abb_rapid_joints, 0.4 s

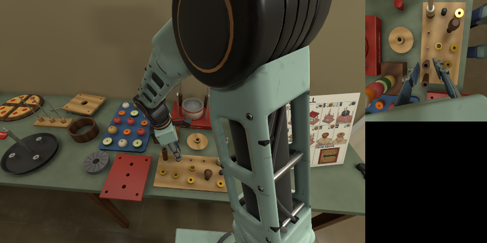R joints -39 21 -1 119 -19 47 125, 374 188 78, 7 -24 -97, -96 -29 0, 44. Torso joints 380. Base. Head 4 46. Camera 0 141 637, 69 5 -72, 7 -100 0
MoveAbsJ [-39.0,21.5,-0.7,119.0,-18.7,46.6,125.2], vmax, fine, tool0;
g_MoveTo 43.8;
Set_torso [379.8];
Set_base [0.0,0.0,0.0];
Set_head [4.0,46.1];

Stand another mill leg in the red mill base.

MoveAbsJ [-39.0,21.4,-0.7,119.0,-18.7,46.7,125.1], vmax, fine, tool0;
g_MoveTo 9.8;
Set_base [-0.1,0.0,0.0];
Set_head [4.1,46.0];
